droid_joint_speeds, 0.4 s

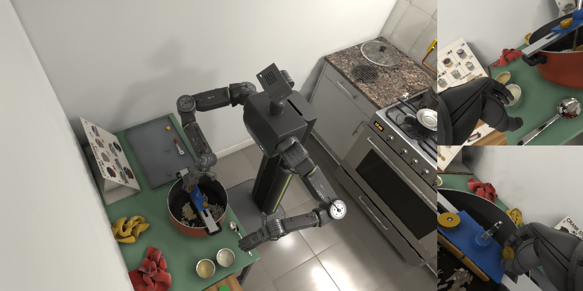R joints 86 19 -106 108 43 -77 99, 490 15 174, -1 0 -100, 100 3 -1, 19, tips 11 24 104, 21 54 105, 5 56 105, -9 36 47, -18 35 43. L joints -35 50 24 125 57 -55 16, 371 357 123, 0 -24 -97, -100 0 0, 35, tips 13 -15 105, 18 -63 105, 3 -63 105, -10 -64 102, -24 -66 92. Torso joints 820. Base. Camera 820 721 1620, -33 -49 -81, -88 48 6

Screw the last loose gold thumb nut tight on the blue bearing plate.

[0.00, 0.00, 0.00, 0.00, 0.00, 0.00, 0.00, 0.95, 0.000, 0.000, 0.000, 0.000, 0.000, 0.000, 0.000, 0.000, 0.000, 0.000, 0.000, 0.000, 0.000, 0.000, 0.000, 0.00, 0.00, 0.00, 0.00, 0.00, 0.00, 0.00, 0.56, 0.000, 0.000, 0.000, 0.000, 0.000, 0.000, 0.000, 0.000, 0.000, 0.000, 0.000, 0.000, 0.000, 0.000, 0.000, 0.000, 0.000, 0.000, 0.000]
